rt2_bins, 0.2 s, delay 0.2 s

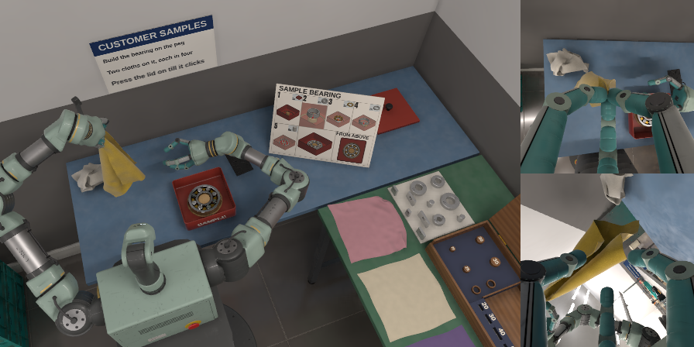R 545 -144 194, 23 94 -25, -92 14 -36, 54, tips 0 -35 147, 31 17 147, -30 17 147. L 550 41 427, 53 -17 -83, 38 -83 40, 0, tips 0 9 143, 9 -4 144, -6 -2 143. Base. Camera -441 -119 1560, 50 -19 -84, -35 -94 1

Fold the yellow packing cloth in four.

0 129 133 129 140 118 131 153 128 127 128 129 129 128 127 129 128 127 129 129 132 127 120 251 128 128 128 128 128 128 128 128 128 128 128 128
